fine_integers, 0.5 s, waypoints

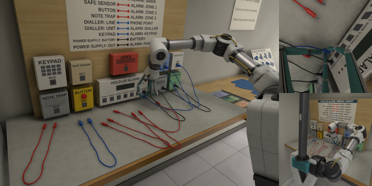R 699 0 51, 34 -5 -94, 93 -12 34, 17, tips 0 -19 167, 12 6 201, -12 6 201. Base. Camera -26 717 495, 67 -63 -39, -67 -74 5
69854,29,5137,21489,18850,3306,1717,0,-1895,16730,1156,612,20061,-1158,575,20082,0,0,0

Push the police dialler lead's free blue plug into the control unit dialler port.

70608,-108,5110,21567,18768,3318,272,0,-1933,16652,-193,352,19673,164,355,19686,4,-1,1
